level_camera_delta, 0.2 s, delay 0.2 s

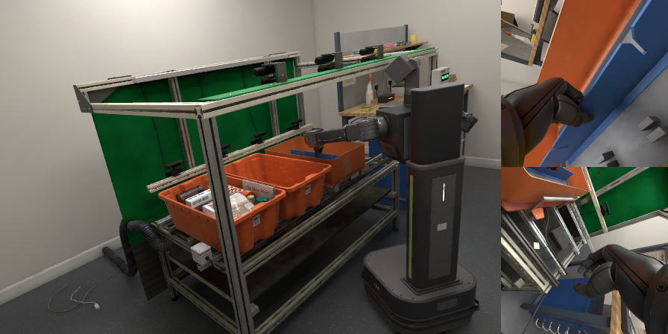R 887 510 2038, 23 92 31, -74 -5 67, 18, tips 13 24 104, 20 55 105, 5 55 105, -9 34 56, -18 33 50. L 356 678 2076, -21 95 24, -75 0 -66, 2, tips 13 -30 105, 20 -44 106, 5 -44 106, -8 -34 55, -18 -33 50. Base. Camera 745, -5 32 95, 99 14 0

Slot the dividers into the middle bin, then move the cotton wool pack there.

R500500500500500500501t500500500r500500500l501500500 L500484500500500500498t502482494i498507497m499506496r500500497l501500498 B500500500
